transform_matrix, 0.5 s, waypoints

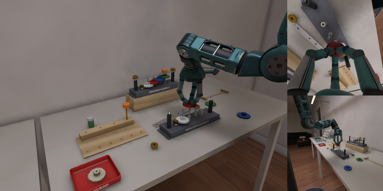R 404 68 920, 0 0 -100, -56 83 0, 10, tips 0 -11 152, 11 6 151, -14 8 152. Base. Camera -151 546 1257, 83 -39 -40, -44 -90 -3
matrix: -0.831 -0.557 0.001 0.404 -0.557 0.831 0.002 0.068 -0.002 0.001 -1.000 0.920; gripper: 0.010; thumb: 0.000 -0.011 0.152; index: 0.011 0.006 0.151; middle: -0.014 0.008 0.152
base: 0.000 0.000 0.000

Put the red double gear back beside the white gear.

matrix: -0.831 -0.557 0.001 0.402 -0.557 0.831 0.002 0.068 -0.002 0.001 -1.000 0.915; gripper: 0.000; thumb: -0.001 0.003 0.144; index: -0.007 -0.001 0.140; middle: 0.007 -0.005 0.139
